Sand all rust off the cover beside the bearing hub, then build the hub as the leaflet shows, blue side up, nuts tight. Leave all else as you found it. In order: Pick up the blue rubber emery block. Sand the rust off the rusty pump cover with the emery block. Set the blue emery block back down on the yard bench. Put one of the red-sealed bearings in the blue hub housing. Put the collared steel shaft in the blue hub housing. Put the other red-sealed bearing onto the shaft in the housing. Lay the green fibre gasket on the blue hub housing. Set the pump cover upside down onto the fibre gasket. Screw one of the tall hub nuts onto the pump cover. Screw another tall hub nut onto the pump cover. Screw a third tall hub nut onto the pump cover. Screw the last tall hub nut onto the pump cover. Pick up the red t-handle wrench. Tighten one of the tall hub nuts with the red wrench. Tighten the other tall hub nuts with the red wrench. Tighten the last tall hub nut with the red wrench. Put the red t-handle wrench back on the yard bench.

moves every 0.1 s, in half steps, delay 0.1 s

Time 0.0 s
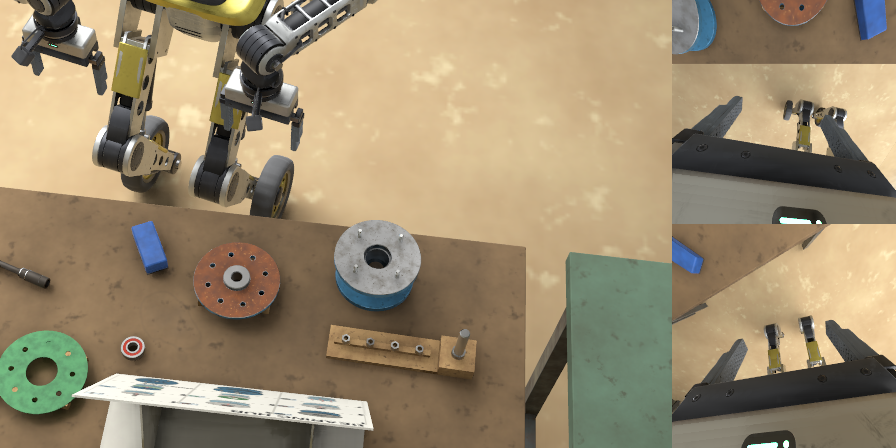C558 R403866556500600500406500534110e346825598 L487867529500600500406500534110e539809578

hold
B500500503
B500500509
B500500518
B500500528
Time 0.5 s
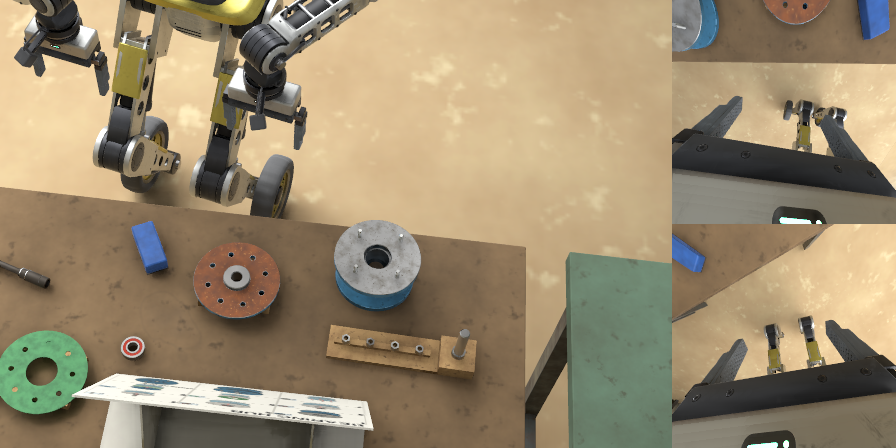C558 R405866555500600500405500532110e347825596 L490867530500600500405500532110e541809580

L502500500 B500500537
R502500500 B500500546
B500500553
R502500499 L502500500 B500500560
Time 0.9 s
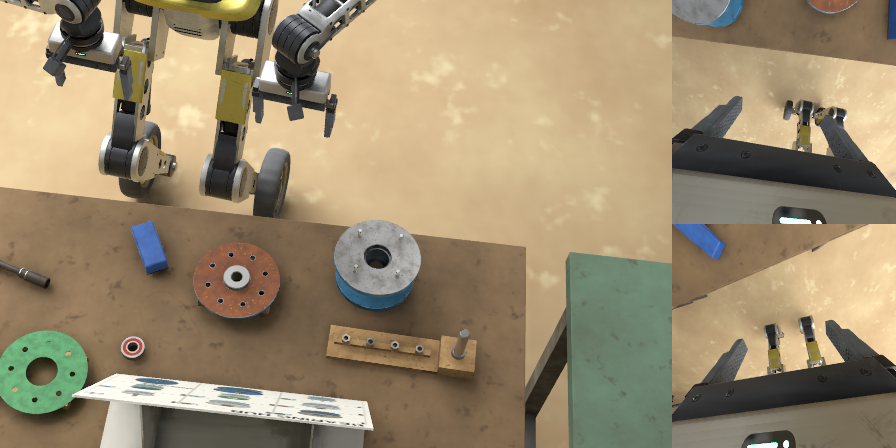C558 R416866551500600500402500521110e352825588 L503867536500600500402500521110e547809590

B500500566
B500500572
B500500576
B500500580
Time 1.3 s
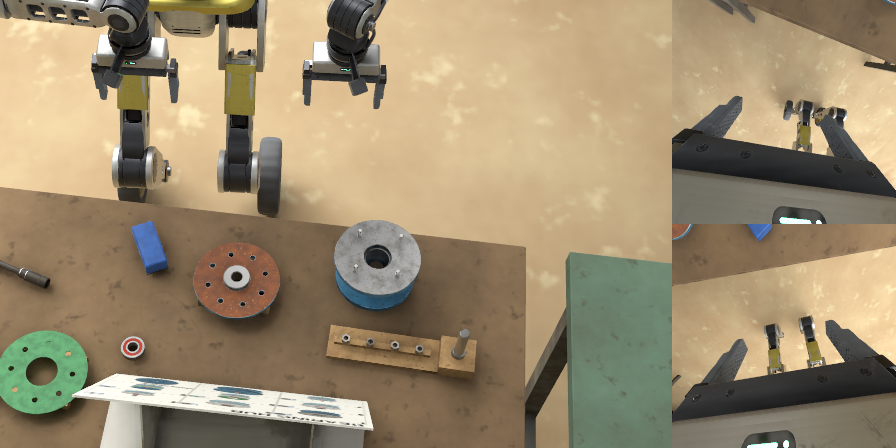C558 R439866547500600500400500498110e371825567 L527867552500600500400500498110e558810617

B500500582
B500500583
L500500502 B500500582
B500500581
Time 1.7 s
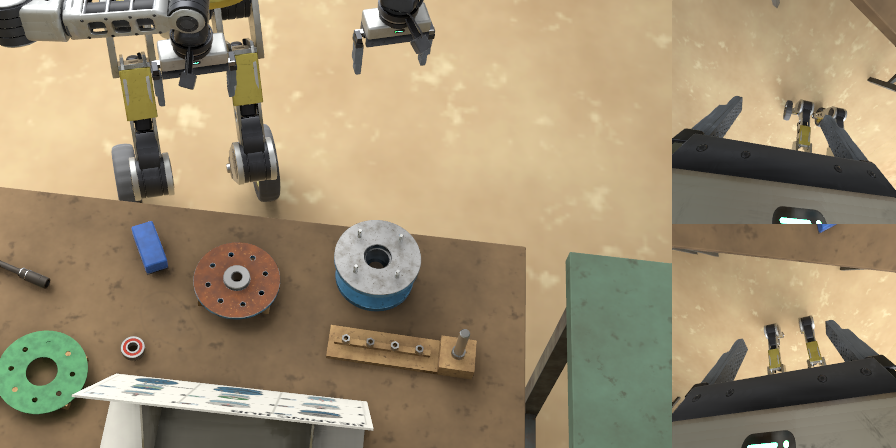C558 R464866550499600500403500474110e393825552 L548867576500600500403500474110e562810647

B500500580
B500500577
B500500572
B500500566
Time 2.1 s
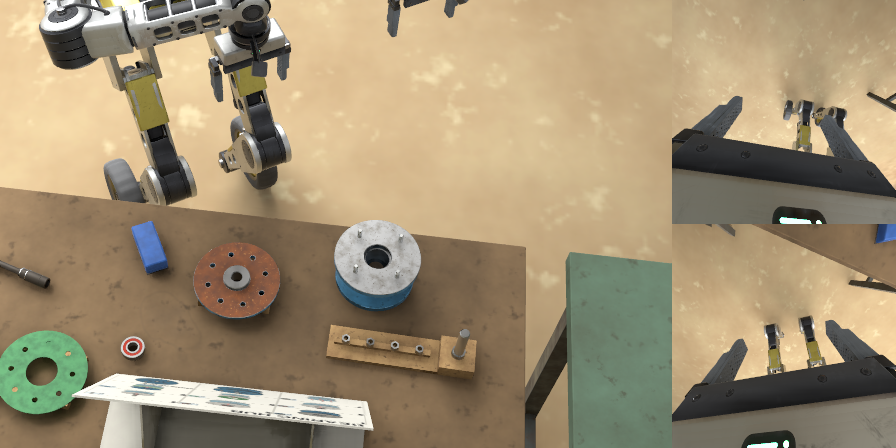C558 R486866557499600500412500453110e416825543 L562867602500600500412500453110e560810674

B500500560
L500500498 B500500554
B500500546
B500500537
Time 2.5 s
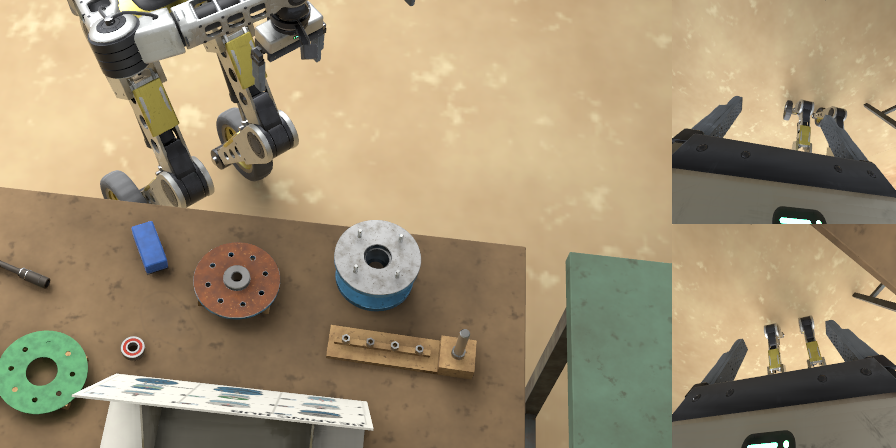C558 R499866564499600500420500440110e430825540 L567867620500600500420500440110e555810689

R498500500 B500500528
B500500520
L499500498 B500500510
B504500499
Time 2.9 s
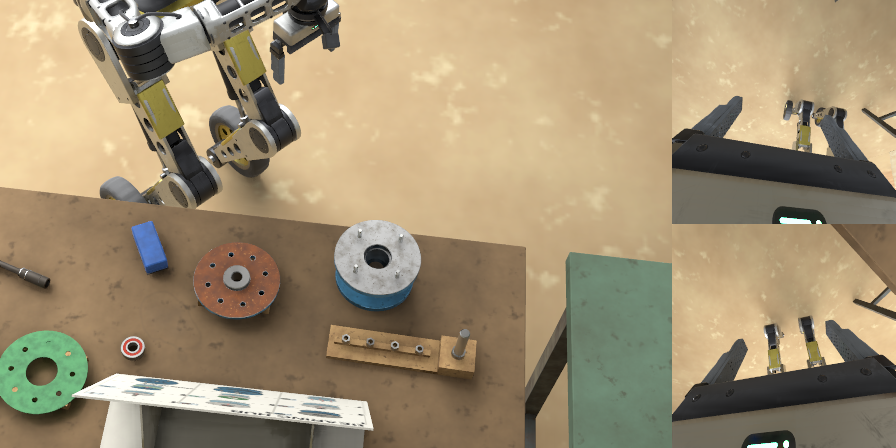C558 R505866569499600500425500434110e441825539 L569867630500600500425500434110e551809699

R499500498 B513500486
B526499474
B539499461
L501502494 B549498451
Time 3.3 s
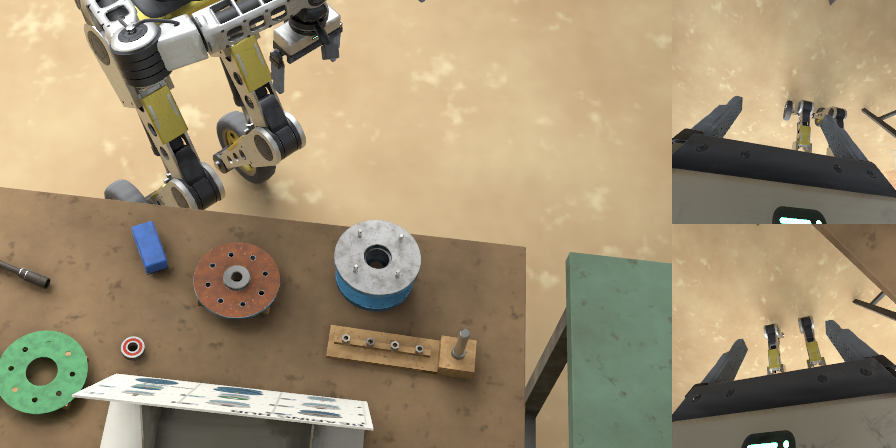C558 R505866557500600500420500439110e439825532 L573867613500600500420500439110e560809684

B557497443
R499500498 B562496438
B564496435
B563496435
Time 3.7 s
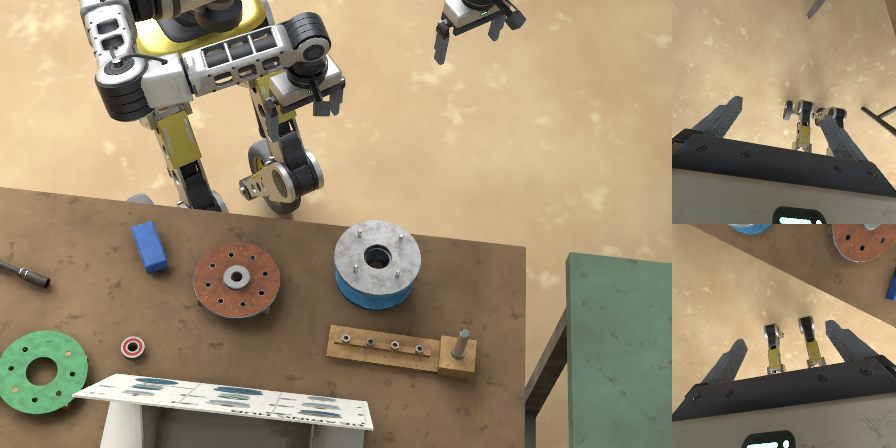C558 R504866530500600500412500453110e435825519 L580867575500600500412500452110e575809653

B560497439
B553497446
R500500502 B544498455
B534499465
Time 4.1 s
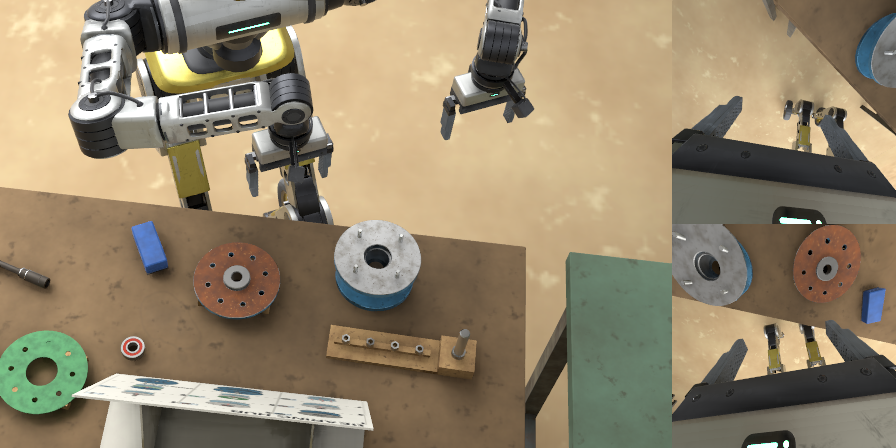C558 R496866499500600500405500470110e425825499 L579868528500600501405500470110e591809600

B522500477
R501500502 L501498502
L501498506
R501498504
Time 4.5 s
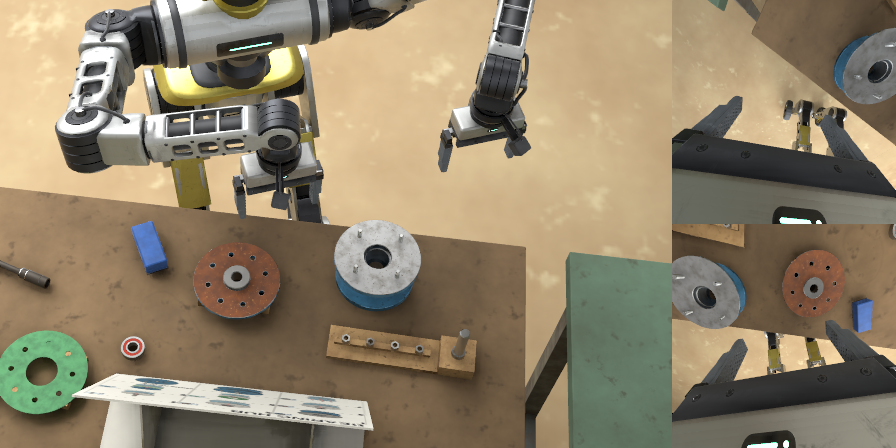C558 R494866493500600501403500474110e422825495 L578867519500600501403500474110e592809589

hold
hold
hold
hold
R483506502500500500496
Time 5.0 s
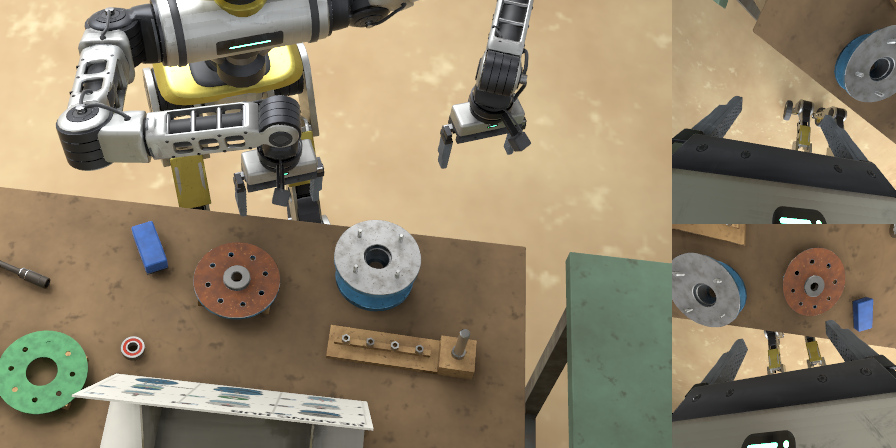C558 R494866494500600500403500474110e423825495 L578867520500600500404500474110e593809590

R464514504500498500491
R445522505
R435528507500496500496
R428530509500496500500
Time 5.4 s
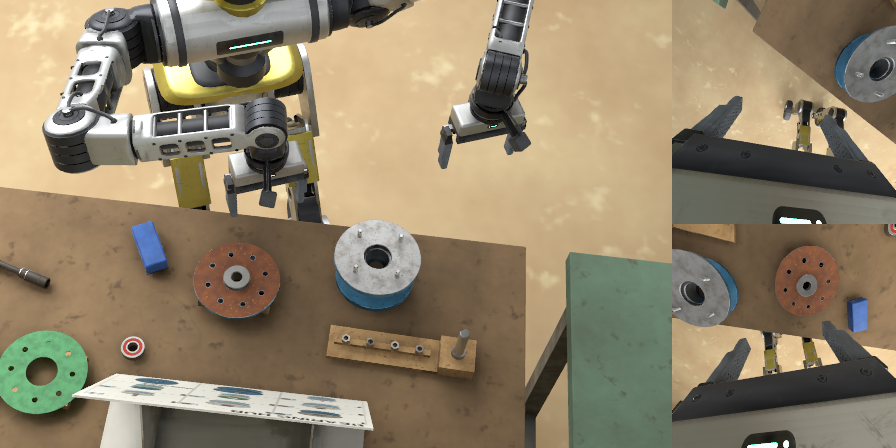C558 R485870495500600500404500473097e412828495 L578867520500600500404500474110e593809590

R423530512500496500496
R421530512500496500500
R420530509501496502495
R420530507501496502500e423520529
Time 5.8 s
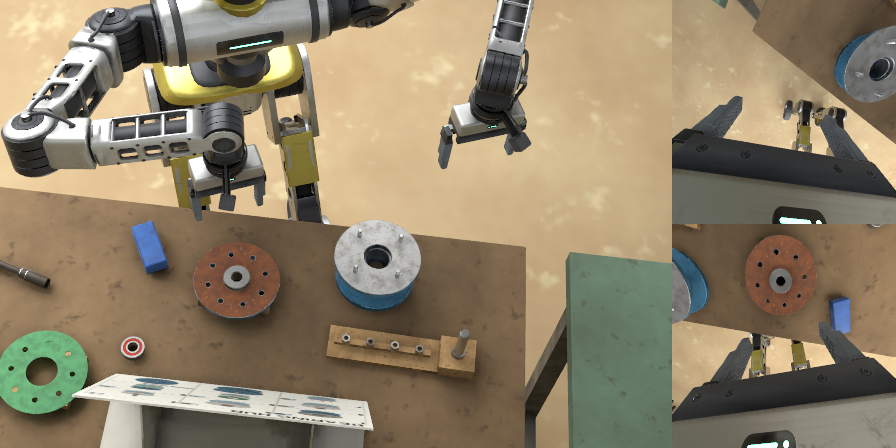C558 R469876497500600500405500470088e395834498 L578867520500600500404500474110e593809590

R422528508500496500496
R421526510500494500500
R421528512501494502495
R428526509
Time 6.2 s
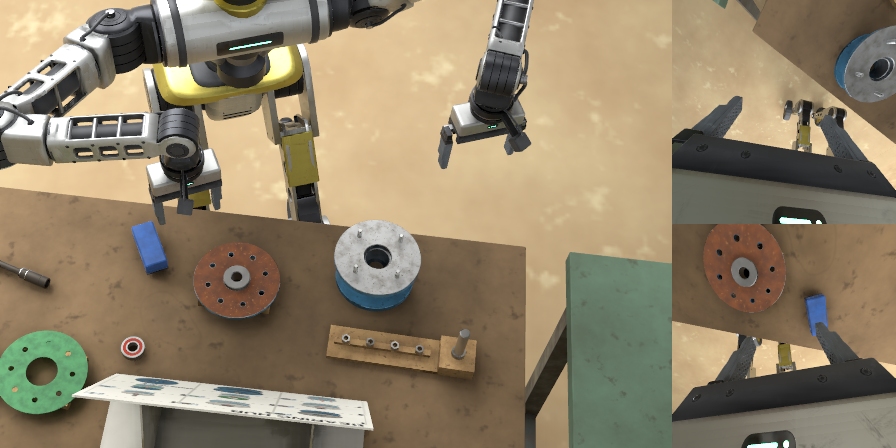C558 R452882499500600500406500466079e379839507 L578867520500600500404500474110e592810590

R440522508500498500496
R455516506500498500500
R468512503
R484506500
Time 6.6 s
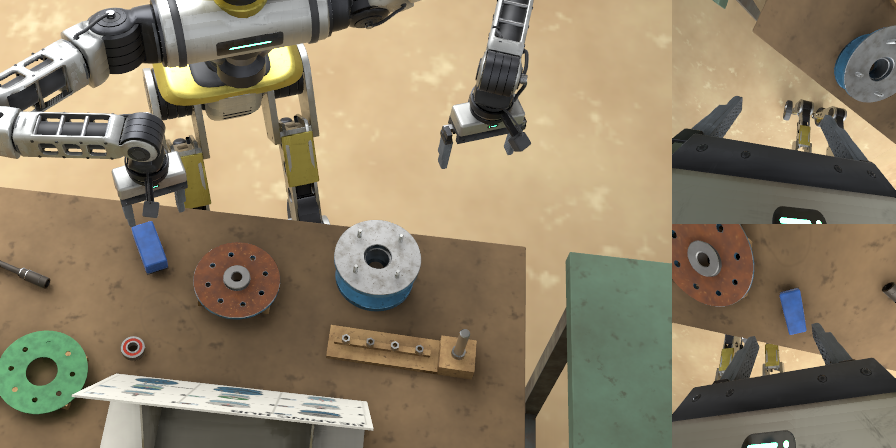C558 R441886500500600500407500464075e370842513 L578867520500600500404500474110e592810590

hold
hold
R500500500
R500502500500500500496
R498512500
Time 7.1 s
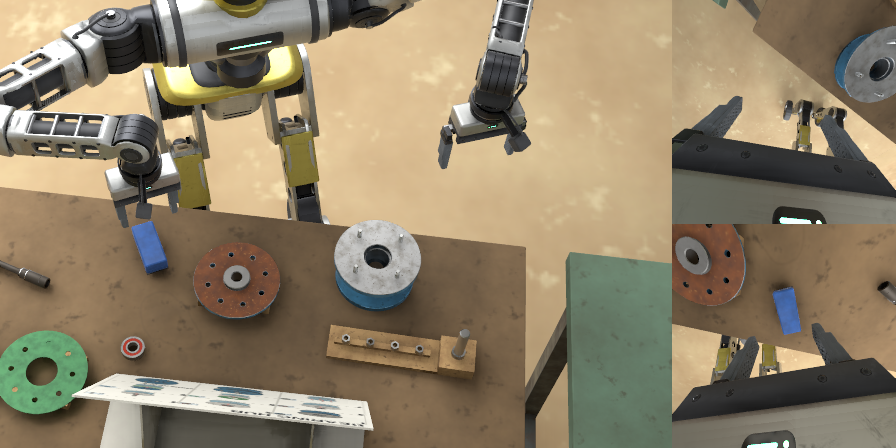C558 R439887500500600500407500464075e369843515 L578867520500600500404500474110e592810590

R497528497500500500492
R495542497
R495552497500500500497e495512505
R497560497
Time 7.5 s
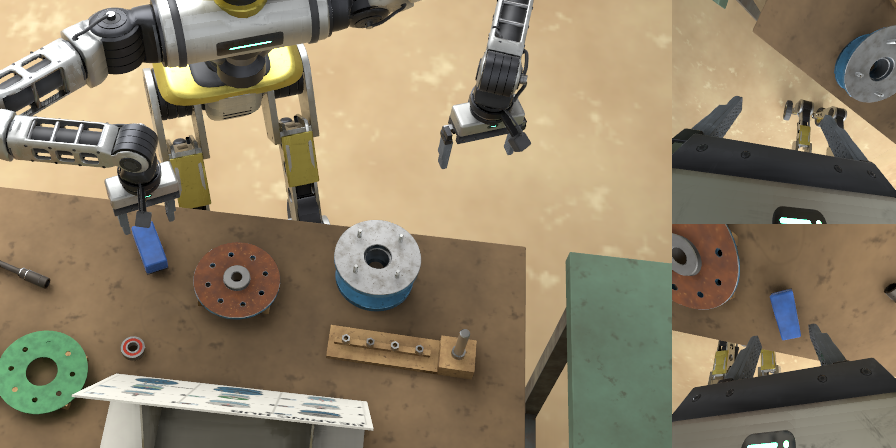C558 R438894500500600500407500464064e368845516 L578867520500600500404500474110e592810590

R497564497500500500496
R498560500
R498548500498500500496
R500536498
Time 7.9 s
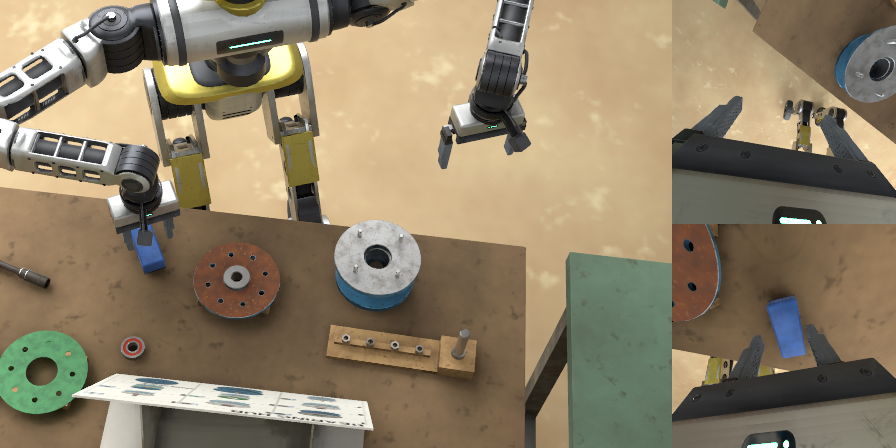C558 R437907499499600501407500464056e367849516 L578867520500600500404500474110e593809590

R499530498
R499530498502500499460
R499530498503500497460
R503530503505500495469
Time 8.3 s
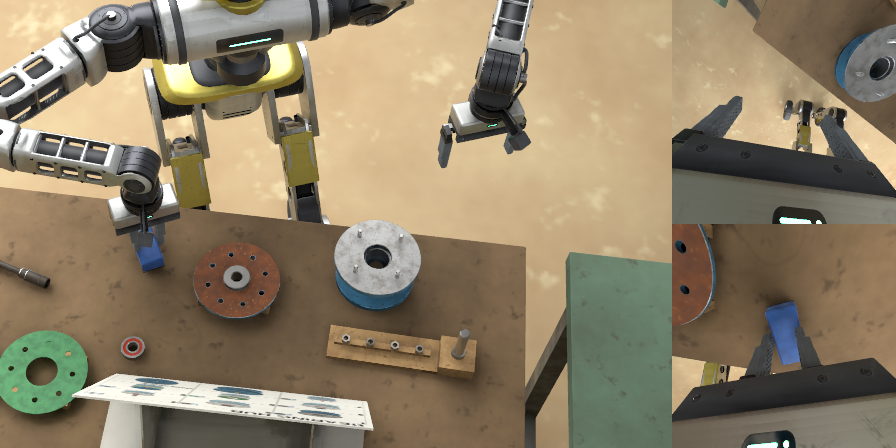C558 R437907499497600499407497464025e368849515 L578867520500600500404500474110e593809590

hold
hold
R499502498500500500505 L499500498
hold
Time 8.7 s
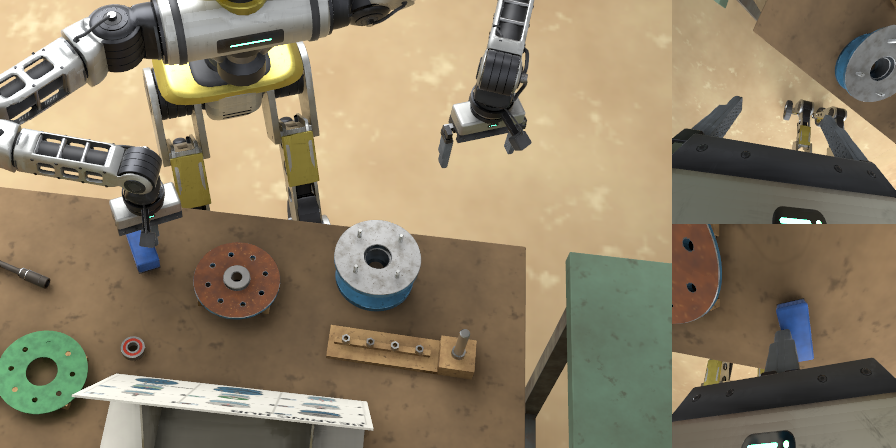C558 R438907499499600500407499464000e368850515 L578868520500600500404500474110e593809590

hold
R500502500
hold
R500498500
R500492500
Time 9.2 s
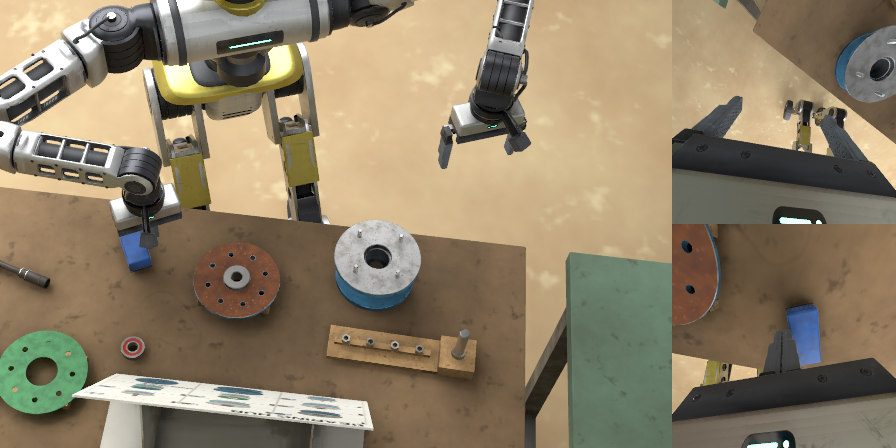C558 R438907499499600500407499464000e368850515 L578868520500600500404500474110e593809590

R496484501500502498523
R489480502500504498500
R479484503500502498529
R468492505500502500500
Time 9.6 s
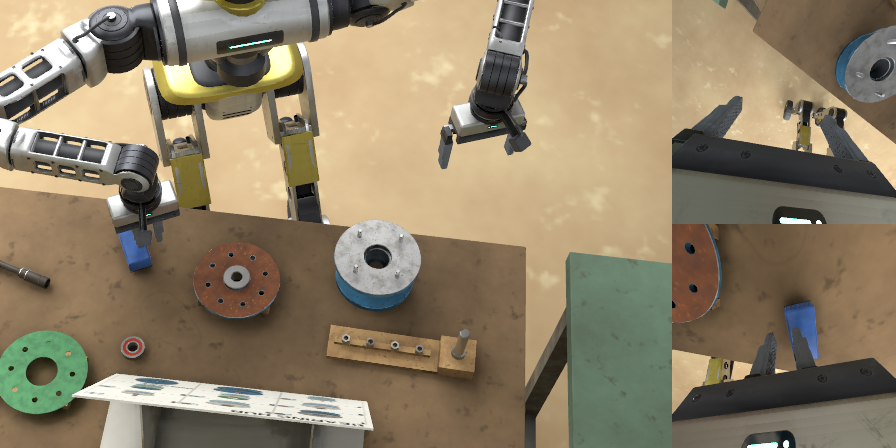C558 R437905499500600500406500465023e367849517 L578868520500600500404500474110e593809590

R468496505500502500523
R477498503
R487500501
hold
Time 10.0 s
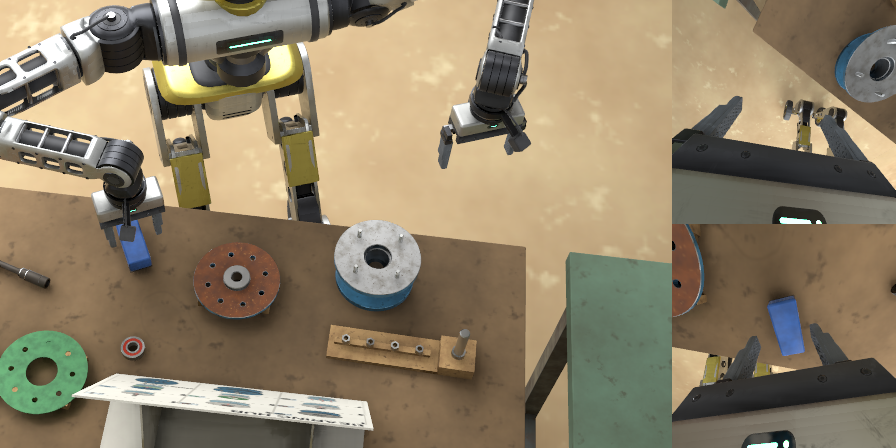C558 R431903500500600500406500466070e362849523 L578868520500600500404500474110e593809590

hold
hold
R498506500
R498512501
R500518502
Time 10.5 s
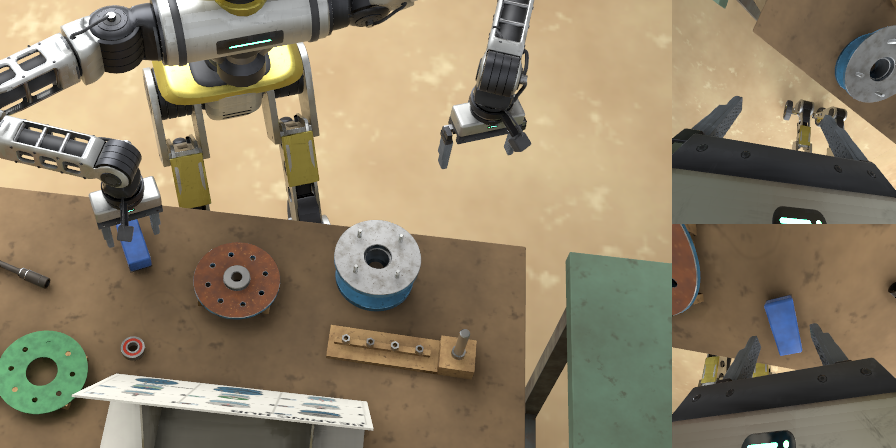C558 R430904500500600500406500466070e362849523 L578868520500600500404500474110e593809590

R500522500
R500526500
R498526501
R498520500
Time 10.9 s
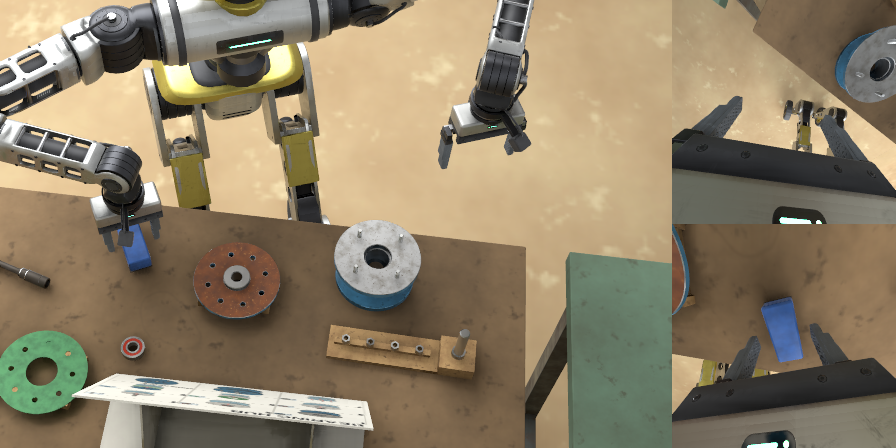C558 R430908500500600500406500466070e362850523 L578868520500600500404500474110e593809590

R500512500
hold
hold
hold
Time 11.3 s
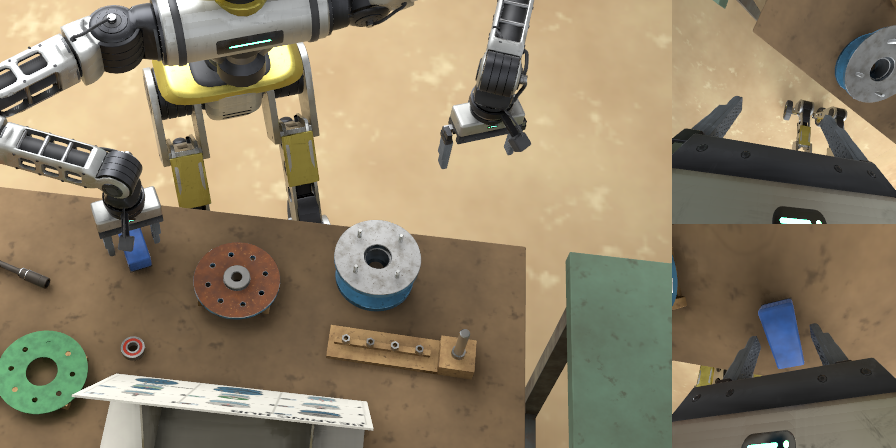C558 R430911500500600500406500466070e362851523 L578868520500600500404500474110e593809590

R500500500500500500460
R500500500500500500460
R500500500500500500460
R500500500500500500490
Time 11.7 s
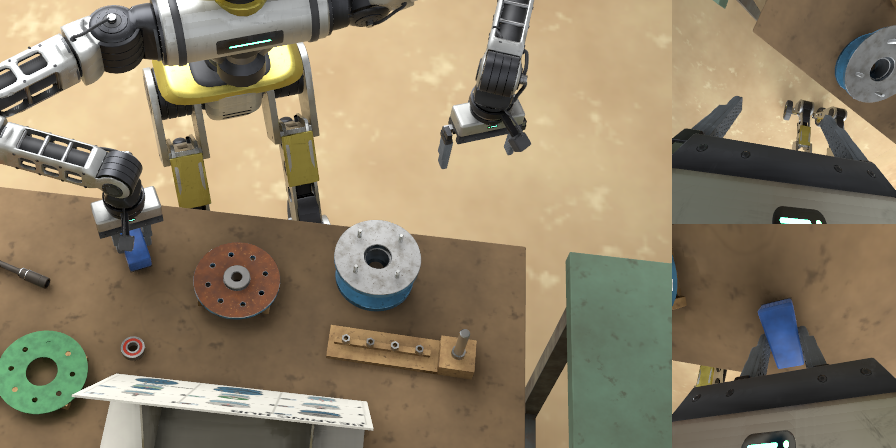C558 R430911500500600500406500466039e362851523 L578868520500600500404500474110e593809590

R500500500500500500490
R500500500500500500490
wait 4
R505482497500498500500
R510462494500496500500
R519448488500492500500
R527446482500488500500
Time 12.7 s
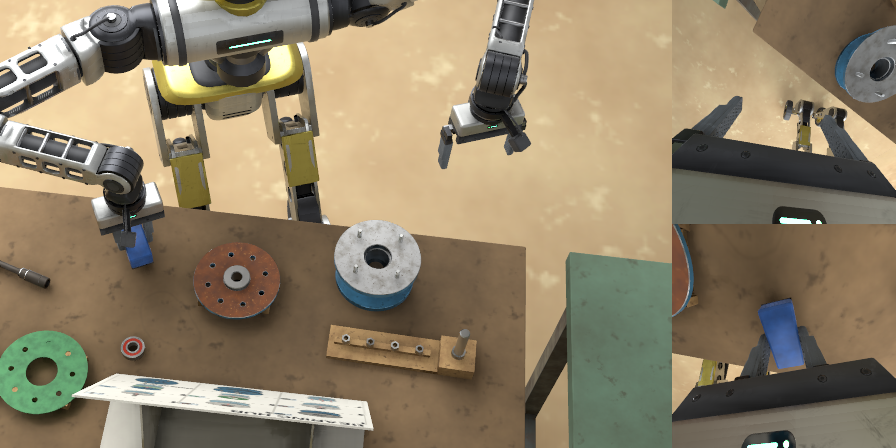C558 R432905499500600500407500463039e363849521 L578868520500600500404500474110e593809590

R543454469500480500500e540480454
R556470458500474500500
R566488450500470500500
R571498447500468500500
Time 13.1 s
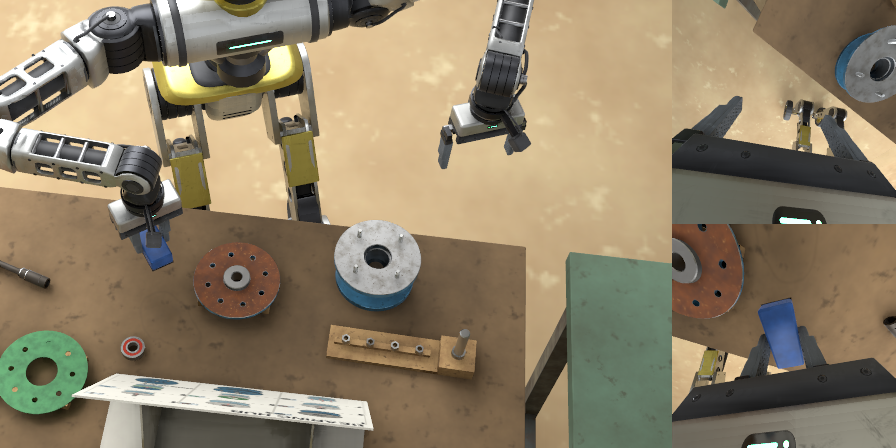C558 R441898492500600501413500450039e370847513 L578868520500600500404500474110e593809590

R571500447500468500500
R570496449498468500500
R570496449498468500500
R568500449498468500500
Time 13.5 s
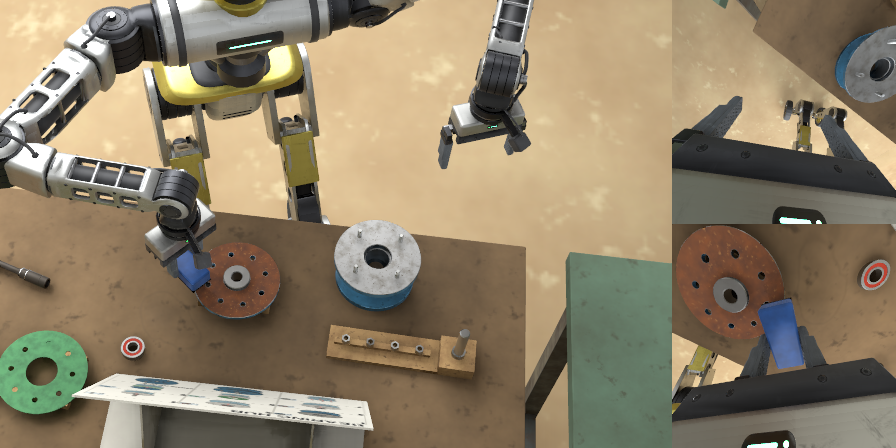C558 R458897480499600501430500429039e389846499 L578868520500600500404500474110e593809590

R558508456498472500500
R545514468499478498500
R529520480500486498500e531500489
R519524490500494500500
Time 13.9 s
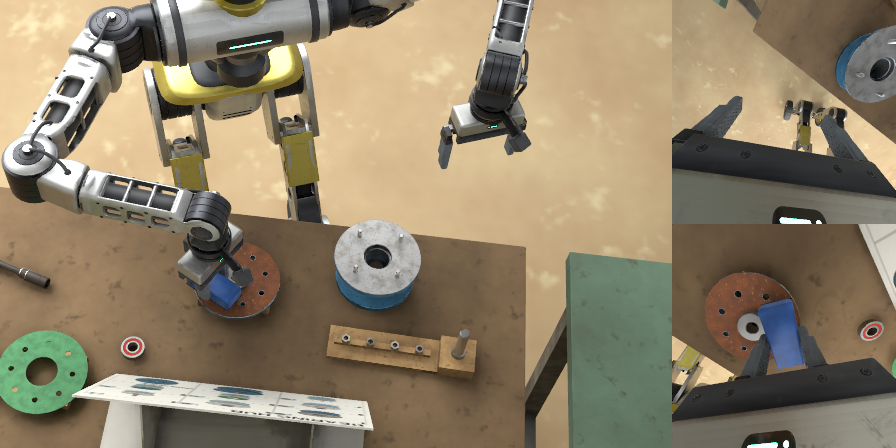C558 R468900472500600501443500418039e400847495 L578868520500600500404500474110e593810590

R509516496
hold
hold
hold
hold
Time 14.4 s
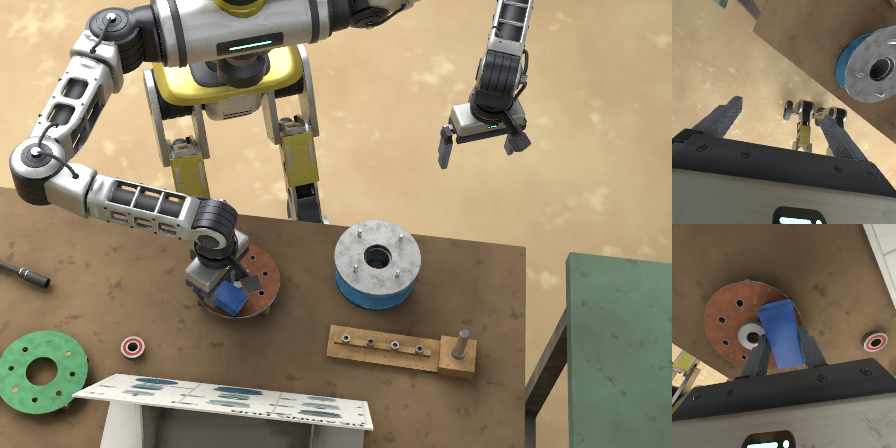C558 R469902472499600500443500418039e401847495 L578868520500600500404500474110e593810590

R500500500
R500502500
hold
R502504499500498500500
R502504499
R502504500
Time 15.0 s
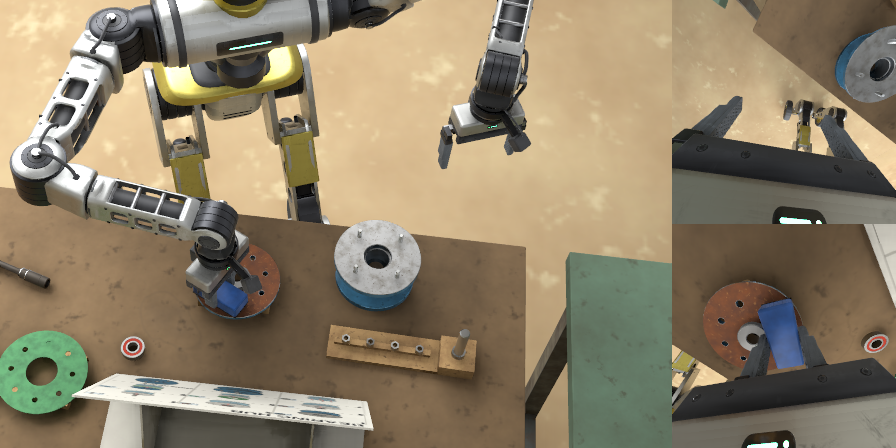C558 R470903472499600500444500417039e401848494 L578868520500600500404500474110e593810590

R502504500
R502504500
R502504500
R502504500
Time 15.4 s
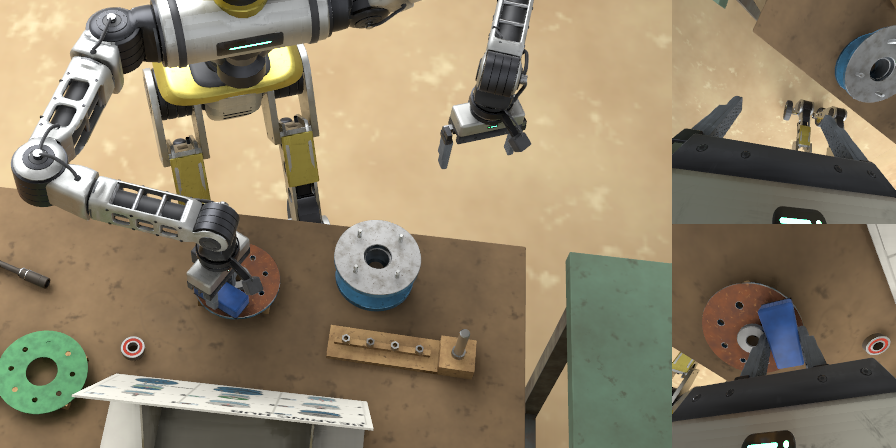C558 R470904472500600500444500417039e401848494 L578868520500600500404500474110e593810590

R502506500
R500500500
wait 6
R500504500
hold
R500506500
R505508497500504500500
R513508491500510500500
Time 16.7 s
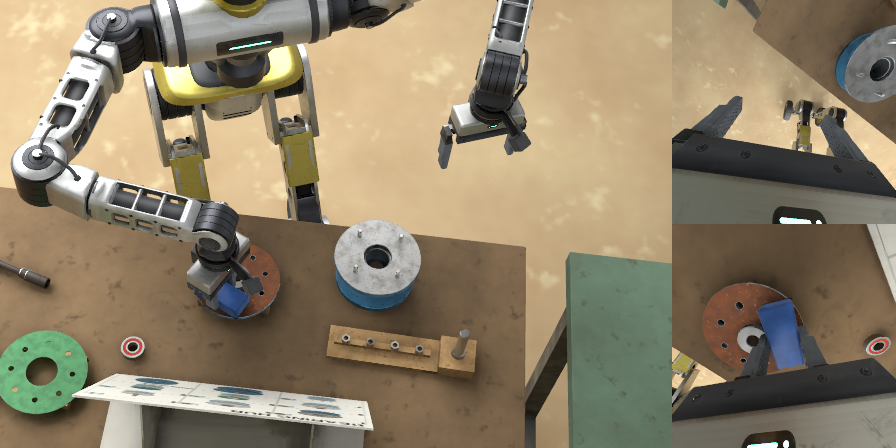C558 R470904472500600500444500417039e401848494 L578868520500600500404500474110e593810590

R513508491500516500500
R493508504500520500500
R475508519500520500500
R466508531500520500500
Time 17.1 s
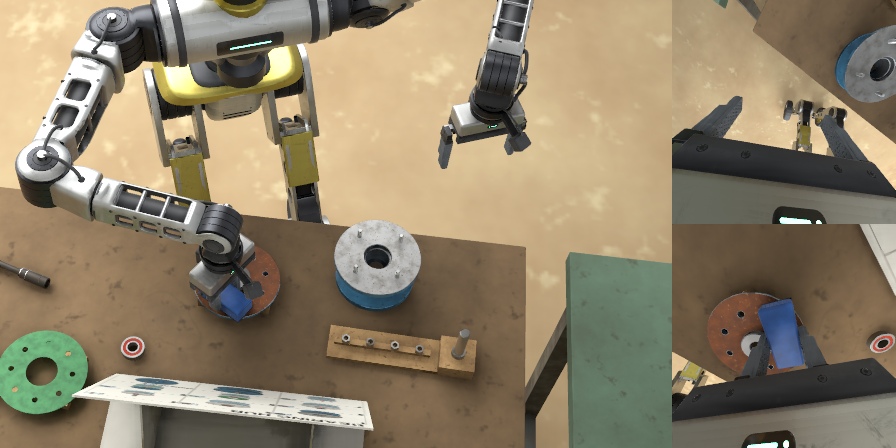C558 R470904471500600500434500425039e401848495 L578868520500600500404500474110e593810590

R473508526500520500500
R494508507502518500500
R511508490501518502500
R517508480500520500500
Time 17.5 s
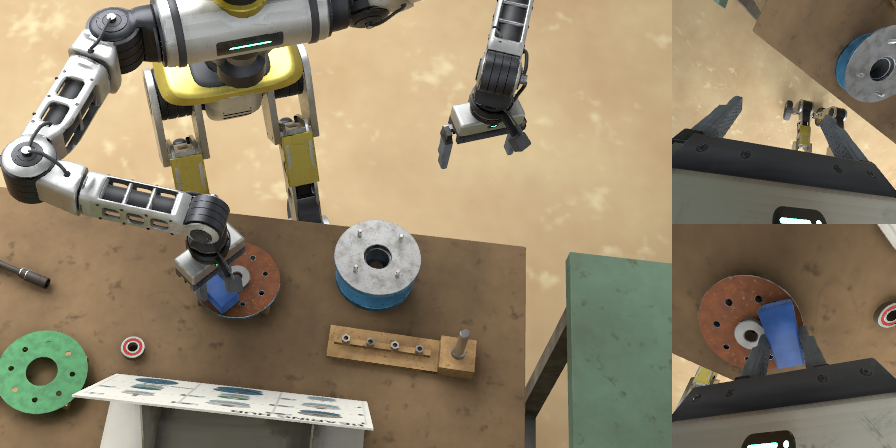C558 R466904475500600501426500433039e397848496 L578868520500600500404500474110e593810590

R510506484500520500500
R495506505500520500500
R482508524500520500500
R476506537500520500500
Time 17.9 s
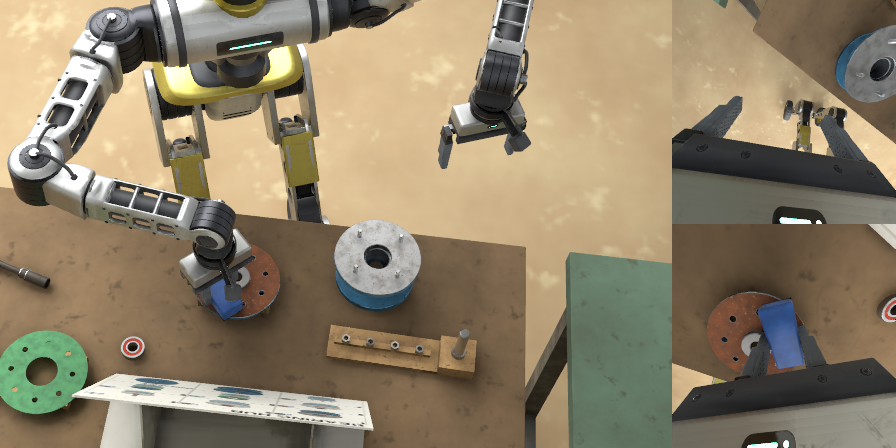C558 R468904473500600500417500444039e399848495 L578868520500600500404500474110e593810590

R482508533502518500500
R496506509502518500500
R507506487500520500500
R510508476500520500500
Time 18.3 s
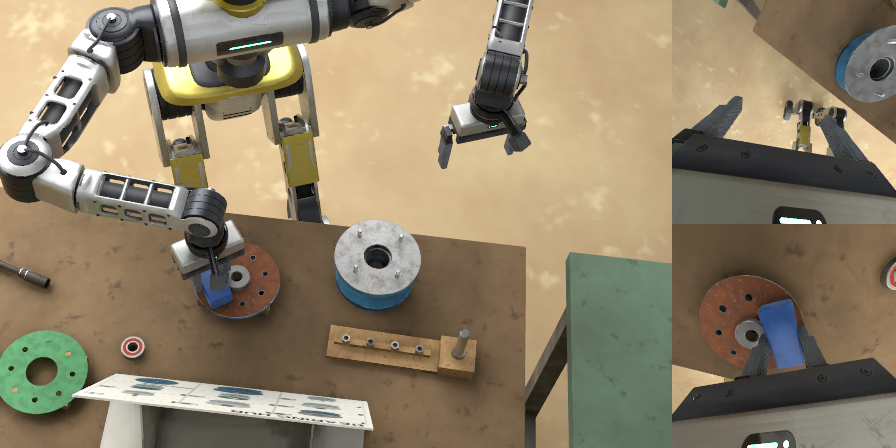C558 R465904478500600500410500456039e396849496 L578868520500600500404500474110e593810590

R507508481500520500500
R497508505500520500500
R489506528500520500500
R488506542500518500500
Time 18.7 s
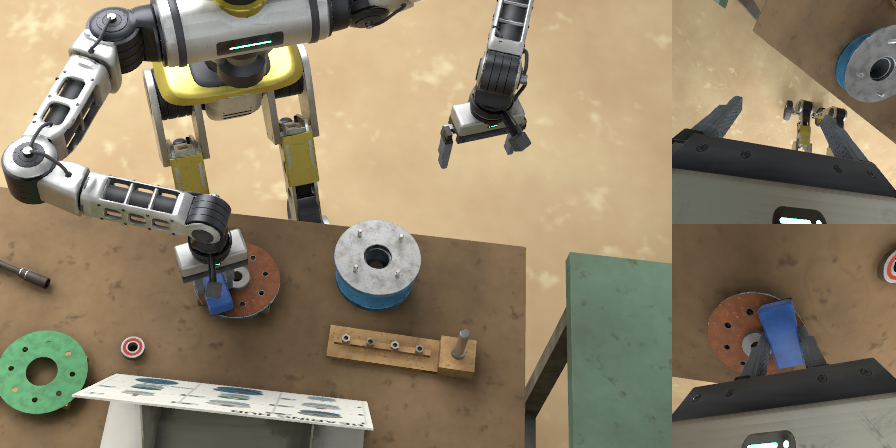C558 R467904475500600500405500469039e397849496 L578868520500600500404500474110e593810590

R490506535500518500500
R498506508502520500500
R502508490502516500500
R503508488500510500500
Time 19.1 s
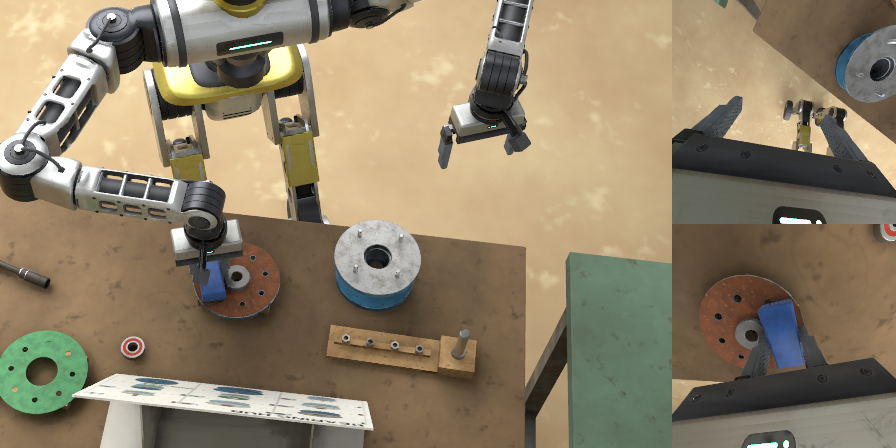C558 R465904481500600500401500484039e395849497 L578868520500600500404500474110e593810590

hold
R499506496
hold
R498508489500502500500
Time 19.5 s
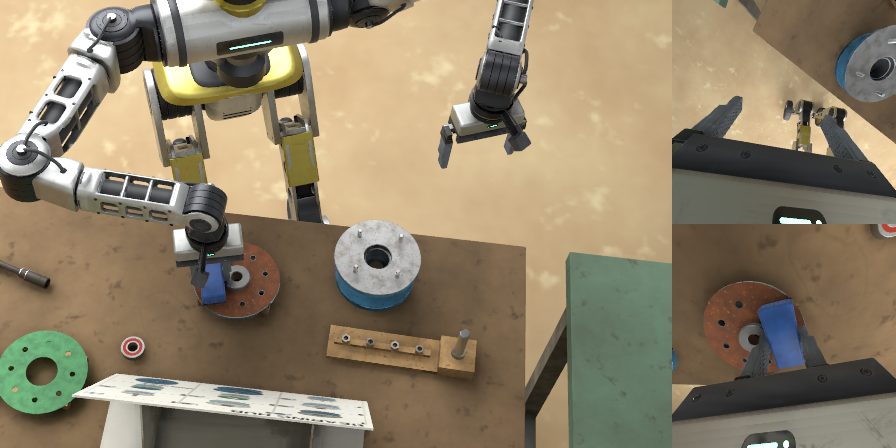C558 R465904480500600500401500487039e395849497 L578868520500600500404500474110e593810590

R501508471500508500500
R501508471500512500500
R499508504500514500500
R495508538500514500500
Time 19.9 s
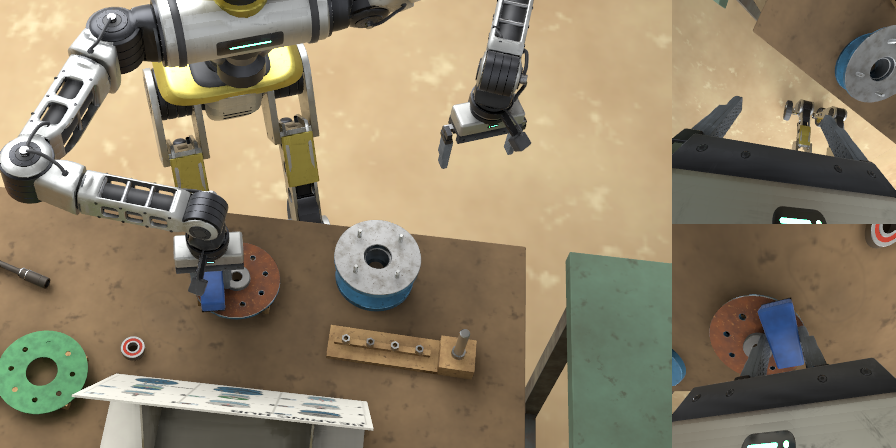C558 R466904476500600500400500492039e396849496 L578868520500600500404500474110e593810590

R496508559502514500500
R499508547502514500500
R500508508502514500500
R498508473502514500500
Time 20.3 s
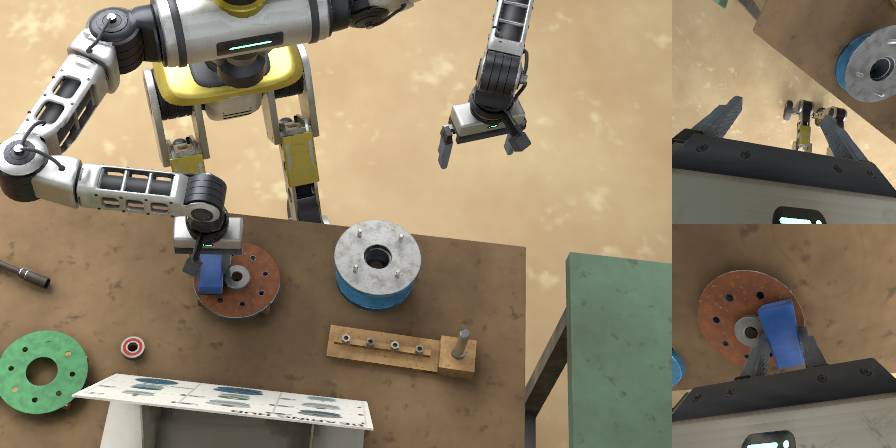C558 R465904485500600500400500503039e394849497 L578868520500600500404500474110e593810590

R495508453500516500500
R494510464500516500500
R498508501500516500500
R503508538500514502500
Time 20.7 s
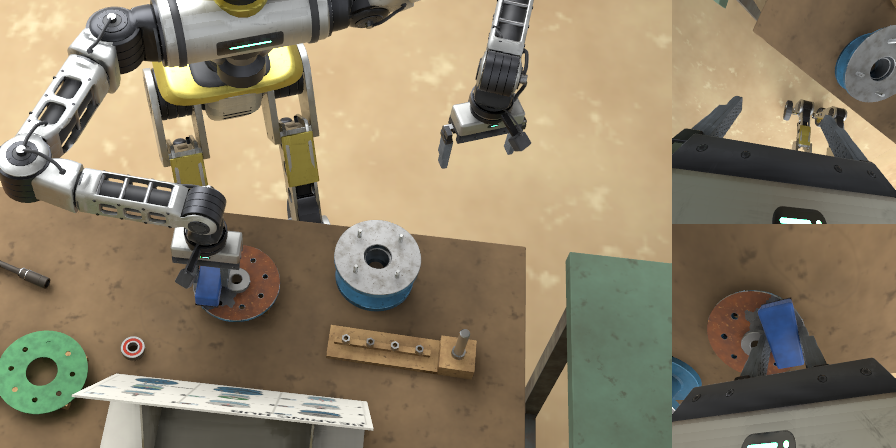C558 R465904479500600500401500515039e395849497 L578868520500600500404500474110e593810590

R509508556502516500500
R509508546502514500500
R502508509502512500500
R492508473502514500500
